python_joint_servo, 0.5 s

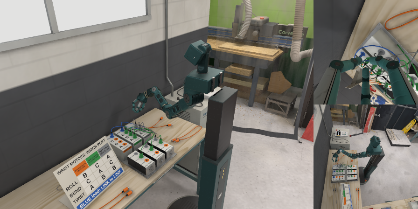R joints 21 40 75 49 -71 167, 664 -49 239, 21 56 -80, -96 -5 -29, 21, tips 0 -19 152, 16 9 153, -17 10 152. Torso joints 752. Base. Camera -600 1182 1252, 56 -67 -48, -77 -63 -2
arm.servo_j([0.372, 0.693, 1.316, 0.847, -1.237, 2.907])
arm.gripper.move(0.021)
arm.move_thumb(0.000, -0.019, 0.152)
arm.move_index(0.016, 0.009, 0.153)
arm.move_middle(-0.017, 0.010, 0.152)
torso.move(0.752)
base.move(0.000, 0.000, 0.000)

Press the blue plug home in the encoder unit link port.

arm.servo_j([0.312, 0.708, 1.336, 0.765, -1.271, 2.911])
arm.gripper.move(0.032)
arm.move_thumb(0.000, -0.026, 0.152)
arm.move_index(0.022, 0.012, 0.153)
arm.move_middle(-0.022, 0.013, 0.152)
